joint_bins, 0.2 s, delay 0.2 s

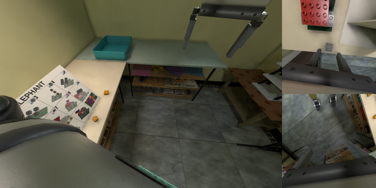R joints 104 11 -71 77 -81 114 -110, 444 -24 1219, 0 0 -100, 0 100 0, 110. L joints 65 137 -133 90 -57 34 -61, -111 603 863, 0 0 -100, 21 -98 0, 50. Torso joints 474. Base. Head 25 50. Camera 110 33 1343, 58 27 -77, 42 -91 0

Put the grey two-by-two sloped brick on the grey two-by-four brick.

128 128 128 128 128 128 128 255 137 124 118 122 128 124 127 117 128 128 128 128 128 128
